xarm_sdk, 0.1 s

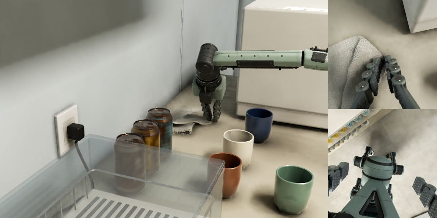R 406 14 223, 0 0 -100, 0 -100 0, 116. L 727 485 23, 41 -34 -85, -69 -73 -4, 12. Camera -254 1060 491, 85 -36 -37, -39 -92 1
right.set_servo_cartesian([406.2, 14.4, 223.0, -179.9, -0.1, 0.1])
right.set_gripper_position(850)
left.set_servo_cartesian([727.4, 484.8, 23.5, -177.3, -32.0, -44.8])
left.set_gripper_position(86)

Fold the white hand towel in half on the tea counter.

right.set_servo_cartesian([406.8, 14.7, 222.7, -179.9, 0.0, 0.1])
left.set_servo_cartesian([729.0, 486.4, 19.5, -177.3, -32.0, -44.8])
left.set_gripper_position(44)
